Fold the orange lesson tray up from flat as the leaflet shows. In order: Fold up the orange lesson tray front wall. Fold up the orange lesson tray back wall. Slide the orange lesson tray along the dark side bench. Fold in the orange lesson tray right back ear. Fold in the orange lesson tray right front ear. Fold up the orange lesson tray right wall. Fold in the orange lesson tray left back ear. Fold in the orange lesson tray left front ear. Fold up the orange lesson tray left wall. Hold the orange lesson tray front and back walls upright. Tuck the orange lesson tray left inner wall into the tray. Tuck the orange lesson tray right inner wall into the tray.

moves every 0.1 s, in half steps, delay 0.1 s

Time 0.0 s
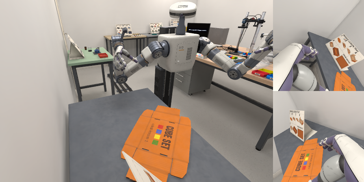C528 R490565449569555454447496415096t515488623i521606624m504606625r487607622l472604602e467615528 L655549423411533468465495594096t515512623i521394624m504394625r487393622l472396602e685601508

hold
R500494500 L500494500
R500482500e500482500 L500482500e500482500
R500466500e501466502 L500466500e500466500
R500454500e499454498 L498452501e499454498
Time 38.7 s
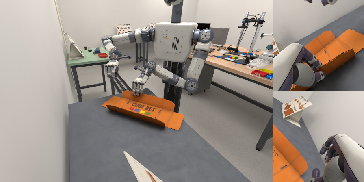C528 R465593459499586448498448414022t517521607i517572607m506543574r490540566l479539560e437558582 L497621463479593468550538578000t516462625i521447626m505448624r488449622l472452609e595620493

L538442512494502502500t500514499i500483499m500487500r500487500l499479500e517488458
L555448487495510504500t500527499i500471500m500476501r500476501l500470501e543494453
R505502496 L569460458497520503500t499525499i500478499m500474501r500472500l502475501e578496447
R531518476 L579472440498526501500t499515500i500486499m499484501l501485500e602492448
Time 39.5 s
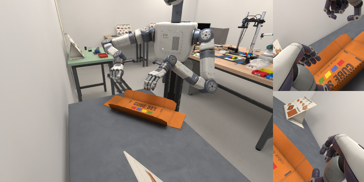C528 R475599451499586449498449414022t517521607i517572607m506543574r490540566l479539560e439565572 L521605452469590470564543563060t515491624i521416625m504416625r488416621l472415609e623615475

R570540444 L578490443499520503500
R562542437 L582492443499520503500
R551542431 L576492448499520503500
R539542427e540536426 L548494469499512503500
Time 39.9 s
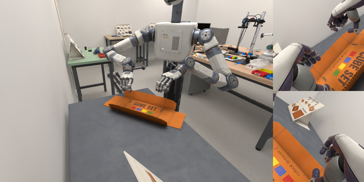C528 R490608439499586449497449414022t517521607i517572607m506543574r490540566l479539560e445577555 L538602439463589473573546551060t515491624i521416625m504416625r488416621l472413609e650604468

R529540431e537526434
R514524457
R505508487
L500500500
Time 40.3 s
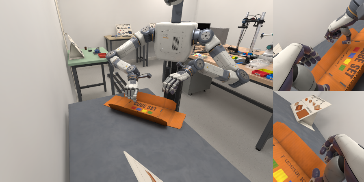C528 R496616426499586449497449414022t517521607i517572607m506543574r490540566l479539560e452583542 L544602435460588475575547547060t515491624i521416625m504416625r488416621l472413609e659597468

R501498502
hold
hold
R496500502
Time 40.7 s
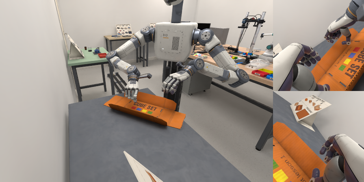C528 R497615426499586448497448414022t517521607i517572607m506543574r490540566l479539560e453583542 L544601435460588475575547547060t515491624i521416625m504416625r488416621l472413609e659597468

R496498502
hold
hold
hold
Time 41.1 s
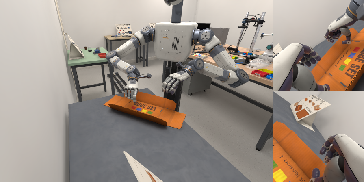C528 R496615426499586448497448414022t517521607i517572607m506543574r490540566l479539560e452583542 L544602435460588475575547547060t515491624i521416625m504416625r488416621l472413609e659597468

Li500499500m500501500
Lt500505501i499493501m500511498r500506499l500501500
Lt500512501i497486501m501532479r500527489l503518500
Lt500517499i495482499m502537461r501542465l506541486
Lt501515498i496487498m502525457r502534451l506545462
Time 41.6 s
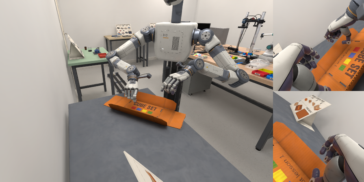C528 R496615426499586448497448414022t517521607i517572607m506543574r490540566l479539560e452583542 L544602435460588475575547547063t515500625i519404626m505440612r488435615l474426610e659597468

Lm501509472r501515460l503525453
Lt500504499i499498499m500501489l500506468
Lm500500496r501500495l500498488
Lr501500498l500499497
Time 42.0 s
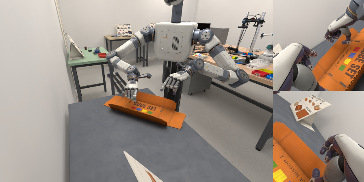C528 R496615426499586448497448414022t517521607i517572607m506543574r490540566l479539560e452583542 L544601435460588475575547547070t515512623i516397625m506456576r489460568l478462562e659597468

R503508503 L501510502l501500498
R510524509 L503524503
R513536514 L503536503
R513540514501502502500 L506540504
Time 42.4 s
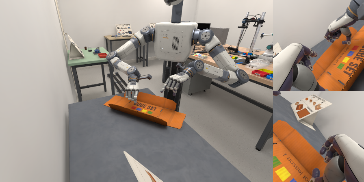C528 R497619427499586449497449414022t517521607i517572607m506543574r490540566l479539560e453584543 L544605436460588475575547547070t515512623i515398625m506456575r490460566l479461560e660598469

R509544511 L506540504
R505548507500500500500 L505540502
R502550504e514522507 L499536494
R501550502e515522505 L490530481
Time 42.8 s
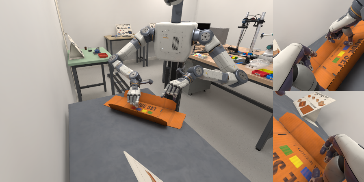C528 R499628429498586448497448414022t516521607i517572607m506543574r490540566l479539560e456591545 L545613436460588475575547547070t515512623i515398625m506456575r490460566l479461560e662600473

R498556501t501500500e516524506 L479518466
L467502453
Rt504494501 L455492450
Rt504492502 L445486458
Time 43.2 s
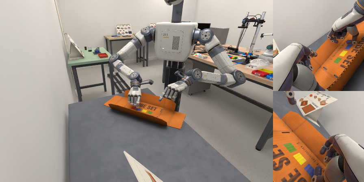C528 R500629430498587450498450413016t514527605i517572607m506543574r490540566l479539560e456590544 L541615430460588475575547547071t515513623i515398625m506456575r490460566l479461560e658601471

R492550492t505491502 L441486473
Rt505490503 L439488489
Rt506489503 L440496506
Rt506489503 L444504522t502497501
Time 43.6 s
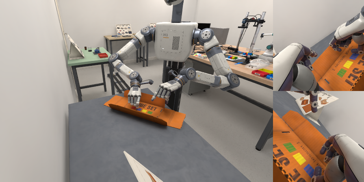C528 R500629430498587451498451413017t515526605i517572607m506543574r490540566l479539560e456589544 L529612427460588475575547547072t514514622i515398625m506456575r490460566l479461560e646603466

Rt506488503 L454510535e461522510
Rt506487503 L467518545t503497501
L480500524
Rt506486502 L487462479
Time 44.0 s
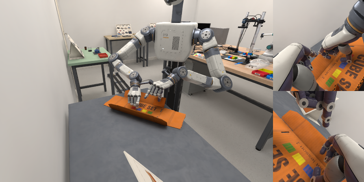C528 R499628430498587452498451413018t516525606i517572607m506543574r490540566l479539560e456589543 L521613436460588475575547547069t514511623i515398625m506456575r490460566l479461560e637608468

L490440441t502501500
Rt506485501 L487440423t501501500
L484456411t500501500
Rt506485500 L483480399t499501500
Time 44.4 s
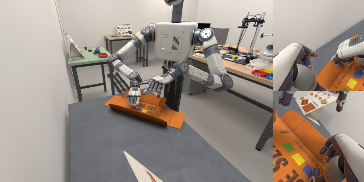C528 R499628429498587451498451413020t517523607i517572607m506543574r490540566l479539560e456589543 L519601425460588475575547547070t516511623i515398625m506456575r490460566l479461560e633603461

Rt505485500 L484498390
Rt505486500 L486504386
Rt504488499 L492506388
Rt504489499 L498508388
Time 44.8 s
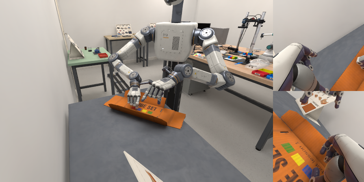C528 R499628429498587451498451413020t517523607i517572607m506543574r490540566l479539560e456589543 L517599403460588475575547547071t516512623i515398625m506456575r490460566l479461560e628595453

Rt503489499 L502522397
Rt503489500 L502542412
L502562443
Rt503488500 L500576474
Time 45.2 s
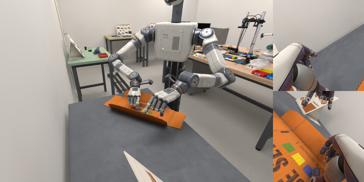C528 R499629429498587452498452413019t516524606i517572607m506543574r490540566l479539560e456589543 L518604384460588475575547547070t516512623i515398625m506456575r490460566l479461560e624589448

L502570506
L510550533
L515524546
L516504552
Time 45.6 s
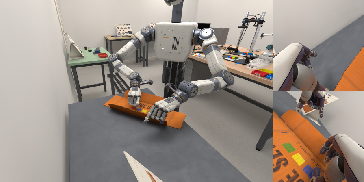C528 R499629429498587452498452413019t516524606i517572607m506543574r490540566l479539560e456589543 L520615388460588475575547547070t515512623i515398625m506456575r490460566l479461560e626593451

L508494551
Rt503488500 L498488551
L482490549
L464494543t502501500
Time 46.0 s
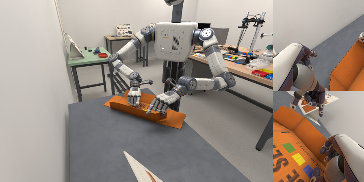C528 R499629429498587451498451413019t516524606i517572607m506543574r490540566l479539560e456589543 L522613400460588475575547547070t514512623i515398625m506456575r490460566l479461560e632598456

L449500534
L441504521
L437512505t503501500
L435518491
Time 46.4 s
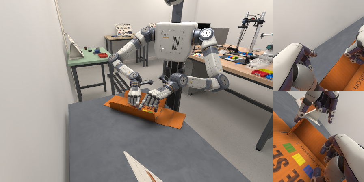C528 R499629429498587451498451413019t515524606i517572607m506543574r490540566l479539560e456589543 L512612407460588475575547547071t514513623i515397625m506456575r490460566l479461560e625602458

L459502491
L498464505t502499501
L532440515501502502500
L548440516499504503500t500498501e552482484
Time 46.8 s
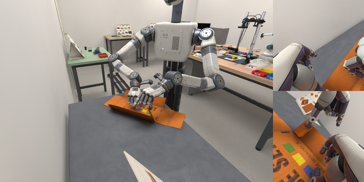C528 R499629429498587451498451413019t515524606i517572607m506543574r490540566l479539560e456589543 L507607408460588475575547547071t517513623i515397625m506456575r490460566l479461560e618601458

L562458508498506505500t499499500
L577478498497510508500t498500500
L590494486498514510500
L595504477496516510500
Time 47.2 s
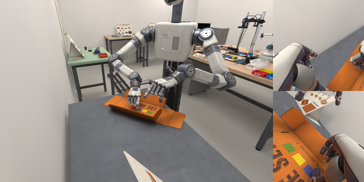C528 R499629429498587451498451413019t515524606i517572607m506543574r490540566l479539560e456589543 L522598411454585475575552541071t516512623i515397625m506456575r490460566l479461560e633598456

L591520474496516510500
L582542474496516510500
L574554475498514510500
L563550475499510509500e559466516
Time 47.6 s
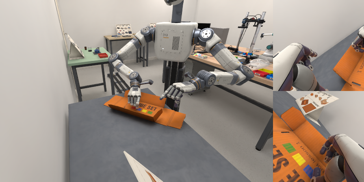C528 R499629429498587451498451413019t515524606i517572607m506543574r490540566l479539560e456589543 L541603407445580477575559530071t515513623i515397625m506456575r490460566l479461560e657589458

L556546478499508507500e534510533
L557550480499510507500e513556555
L569558479498514510500
L558546482498510510500
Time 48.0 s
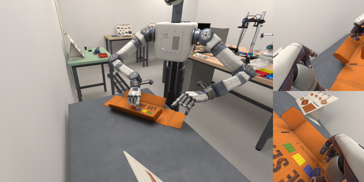C528 R499629429498587451498451413019t515524606i517572607m506543574r490540566l479539560e456589543 L555612404439577480573564524071t515513623i515397625m506456575r490460566l479461560e666590465

L526522489
L501508493500502500500
hold
hold
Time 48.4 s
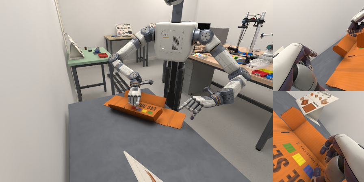C528 R499629429498587451498451413019t515524606i517572607m506543574r490540566l479539560e456589543 L561616403435574481571567520071t515513623i515397625m506456575r490460566l479461560e665597472

hold
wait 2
L492508492
L492508491
hold
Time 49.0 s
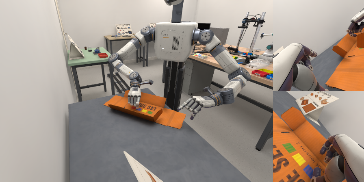C528 R499629429498587451498451413019t515524606i517572607m506543574r490540566l479539560e456589543 L561616402435574482571567520071t515513623i515397625m506456575r490460566l479461560e665597472

hold
L494510492t500499500i500501500
L488528481t500488502i500512501
L480544474500502500500
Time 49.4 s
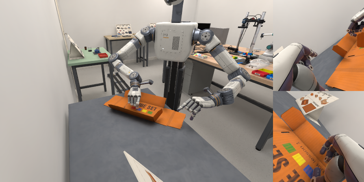C528 R499629429498587451498451413019t515524606i517572607m506543574r490540566l479539560e456589543 L560617402435574482571567520070t515512623i515398625m506456575r490460566l479461560e664597472

L476546480t500487500i500508499
L477540492t500489494i500505494
R497550497t503488500 L473536503t499489501i500504501m500500499r500499499l500499499
R499550494 L460530504t500494502i500501502m500500497r500499498l500499498
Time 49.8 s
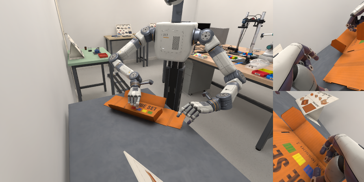C528 R500629429497587451498451413019t515524606i517572607m506543574r490540566l479539560e456589543 L559622399436575482572567520052t515501623i515412624m506456575r490460566l479461560e659601471

R499550492t503488500 L452522505501502502500t502495504
R499550492 L451530508m500500498r500500498
L451534508t507484503i500505500l500500499
Rt504489500 L451536508m500500499
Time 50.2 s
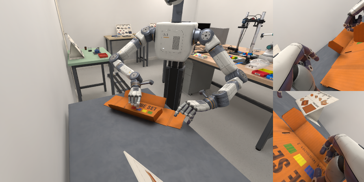C528 R500629429497587451499451413019t513524606i517572607m506543574r490540566l479539560e457590543 L555622401439577481574564520060t506510622i515413626m506456572r491459564l479460558e659599469

Rt504489500 L454536504
Rt508489501
Rt504489500
Rt508489501
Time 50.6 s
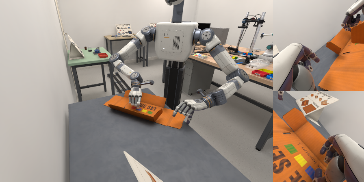C528 R501629429497587451499451413019t512523606i517572607m506543574r490540566l479539560e457590543 L554622403441578479576562520060t500512621i515417626m506456571r491460563l479460557e660598468

Rt504489500
L464532498
L464528498
Rt508489501 L464526498e465542519
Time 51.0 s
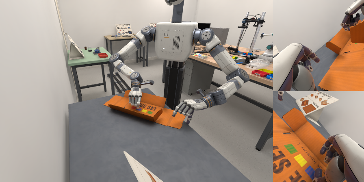C528 R501629429497587451499451413019t512523606i517572607m506543574r490540566l479539560e457590543 L553622403441578479576562520060t501512621i515417626m506456571r491460563l479460557e660597468

Rt504489500 Le465540519
R493550494t508489501 L464524498
Rt504489500 L465522500
Rt508489501 L465518500
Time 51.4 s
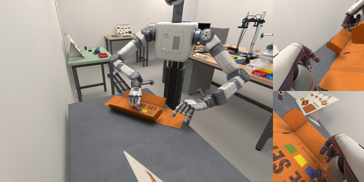C528 R500629429497587451499451413020t512523606i517572607m506543574r490540566l479539560e457590543 L553622402441578480575562521061t500512620i515417626m506456571r491460563l479460557e660597468

Rt504489500 L465512500
Rt508489500 L463506500
Rt504490500 L462500503t514479505
Rt508490500 L463490505
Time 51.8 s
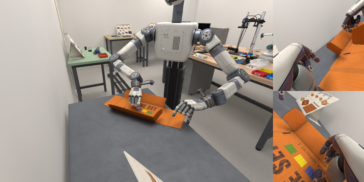C528 R501629429497587451499451413021t512522606i517572607m506543574r490540566l479539560e457589543 L553621403440578481575563520063t501514620i515417626m506456571r491460563l479460557e660597468

Rt504490500 L464488502t510479504i500501500r499500499
Rt508490500 L480478498t503492500i500502500m500500499l500500499
Rt504490500 L487476501t501503498i499495495m500500503r500500503l500501502
L491484499t501502494i500496493
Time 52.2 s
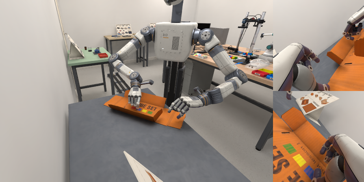C528 R500629429497588452498452412021t513522606i517572607m506543574r490540566l479539560e456589543 L547616404436575482572566519038t515490625i515419626m506456571r490460563l478460557e657598467

L494496496t501493498i501504500m500500502r500500502l501500502
Rt504490500 Lt502477497i502520499m500500498r500499498l501499498
Lt500501498i500498499m500500501r500500501l500500501
Lt500498501i500503497m500501500r500500499l500500499
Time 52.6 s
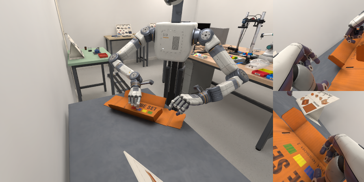C528 R500629429498588452498452412021t513522606i517572607m506543574r490540566l479539560e456589543 L547614405436574482572567519022t516479622i516428623m506456572r490459564l479461558e658597467

L495506493t500491500i501510496m500500497r500500497l500500498
Lt499509499i499492498m500500501r500500501l500500501
Lt499508499i499492500m500500502r500500502
Lt500501500i500499500m501500500r499500500l501500500
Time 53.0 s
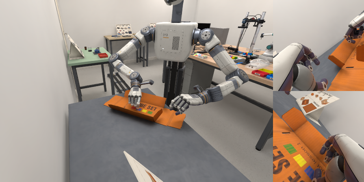C528 R500629429497588452498452412021t513522606i517572607m506543574r490540566l479539560e456589543 L547614405436574482572567519029t516483622i516423620m506457573r490460564l478461558e658597467

Lt502483499i502516497m500500497r500500497l501500497
Lt501484499i501514497
Lt501492499i501506499m500500497r500500497l501500497
L500508489t500501500i500499501m500500497r500500497
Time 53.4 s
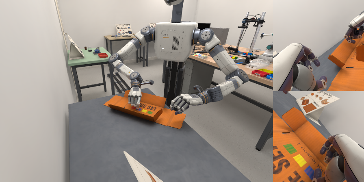C528 R500629429497588452498452412021t513522606i517572607m506543574r490540566l479539560e456589543 L547614405436574482572567519012t517472621i517434617m506457571r490460562l479461556e658597467

L522510480i500497501m500500497l500499498
L541514469m500500497r500500497l500500498
L552516465i500499500m500500497l500500498e515500511
L547514467t500499500i500501500m500500497r500499497l500499498e512498508
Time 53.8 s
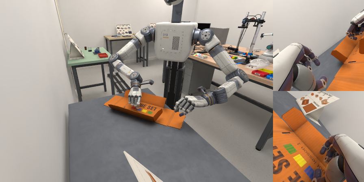C528 R500629429497588452498452412021t513522606i517572607m506543574r490540566l479539560e456589542 L553615401436574482572567519015t517474621i517431618m506456567r490460559l479460553e659598468

Rt504490500 L527512476m500500497e506500504
Lm500499498l500499499e501500502
Lr499499499l500499499
Lm500499499l500499499
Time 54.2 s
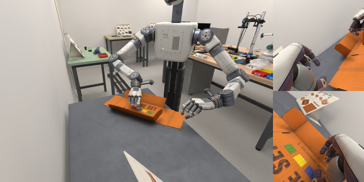C528 R500629429497588452498452412021t512522606i517572607m506543574r490540566l479539560e456589543 L559616398436574482572567519014t517473621i517433618m506456563r490459557l478459552e661598469

L493512494r500498499
L488530497
L480546498
L480546498
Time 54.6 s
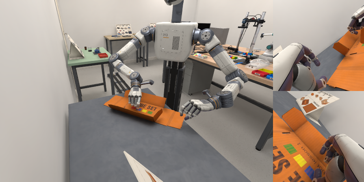C528 R500629429497588452498452412021t512522606i517572607m506543574r490540566l479539560e456589543 L557620399436574482572567519014t517473621i517433618m506455562r490457556l478458551e660599470

L484536498
R498550494 L480524504r499500500
R499550494 L470512511
L464506513
